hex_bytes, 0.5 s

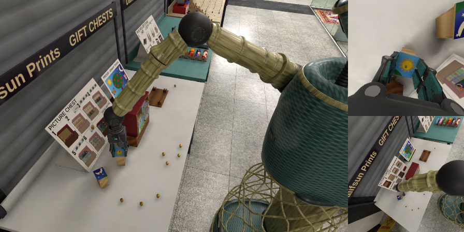R -221 901 746, 0 100 0, -99 0 -11, 44. Base. Camera 987, 3 66 75, 100 -5 0

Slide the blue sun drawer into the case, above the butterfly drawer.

81E7CE6CE7E082A7E4AF5800800800
